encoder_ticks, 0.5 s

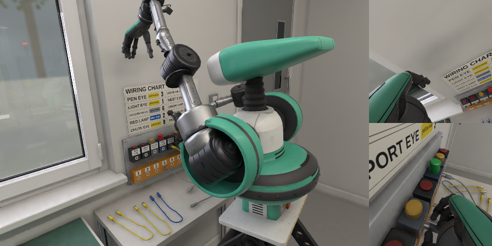R joints 107 45 -118 97 -117 88 -14, 562 -295 197, 47 5 -88, -18 -97 -15, 11, tips 17 28 107, 18 65 108, 7 44 73, -10 40 63, -21 39 57. L joints 142 -16 -84 10 -91 100 -154, 515 -20 690, 3 0 -100, -100 0 -3, 96, tips 15 12 123, 21 -106 124, 4 -106 125, -13 -107 122, -28 -104 102. Torso joints 319. Base. Camera -227 649 666, 60 -75 -27, -79 -61 -5
3267,2564,702,3153,722,3045,1889,11,17,28,107,18,65,108,7,44,73,-10,40,63,-21,39,57,3664,1869,1087,2166,1015,3184,301,96,15,12,123,21,-106,124,4,-106,125,-13,-107,122,-28,-104,102,319,0,0,2048

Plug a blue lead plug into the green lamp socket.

3285,2579,708,3181,729,3065,1889,12,17,29,107,18,66,108,7,44,73,-10,40,66,-21,39,59,3664,1866,1087,2160,1015,3184,298,96,15,12,123,21,-106,124,4,-106,125,-13,-107,122,-28,-104,102,319,0,0,2048
